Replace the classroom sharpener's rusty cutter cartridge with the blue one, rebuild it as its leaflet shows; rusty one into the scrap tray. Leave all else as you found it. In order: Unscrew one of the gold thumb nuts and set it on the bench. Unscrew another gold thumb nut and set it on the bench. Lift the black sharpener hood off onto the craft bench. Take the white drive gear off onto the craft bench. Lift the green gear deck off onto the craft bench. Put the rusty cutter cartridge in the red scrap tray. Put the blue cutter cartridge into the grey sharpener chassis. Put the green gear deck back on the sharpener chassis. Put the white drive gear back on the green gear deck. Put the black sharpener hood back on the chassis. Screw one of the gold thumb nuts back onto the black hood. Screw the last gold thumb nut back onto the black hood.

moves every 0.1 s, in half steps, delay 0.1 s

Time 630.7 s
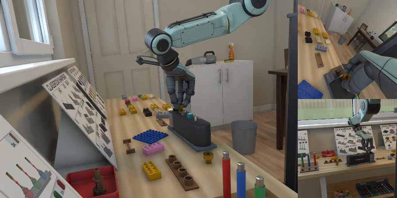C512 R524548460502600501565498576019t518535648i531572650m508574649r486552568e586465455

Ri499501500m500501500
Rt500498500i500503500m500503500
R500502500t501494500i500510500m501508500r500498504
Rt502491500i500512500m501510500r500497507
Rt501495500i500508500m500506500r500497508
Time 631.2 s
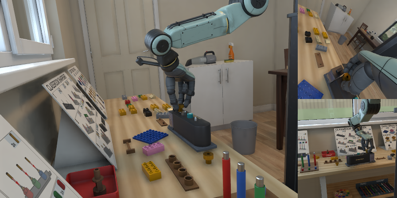C512 R524549460502600501565498576031t518530648i531579650m508581649r487550570e586465455

Rt501499500r500499506
Rr500500504
Rr500500503
hold
hold
R500494500
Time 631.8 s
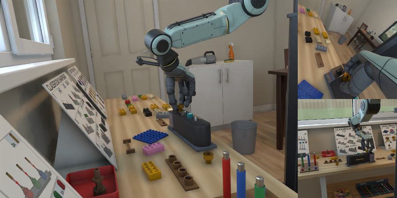C512 R524549460502600501565498576038t519527648i531585650m508585649r487548579e586464455

R501490499500498500500
R501492499500482500500
R500498500500462500500
R500500500500440500500
R501500499500422500500
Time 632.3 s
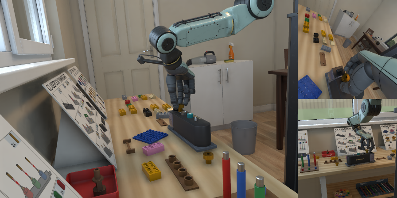C512 R524547460502600501548498588038t519527648i531585650m508585649r487548580e590467455

R501500499500414500500
R500502500501412501500
R500502500500412503500
R501500501500414503500
R501500501500418503500
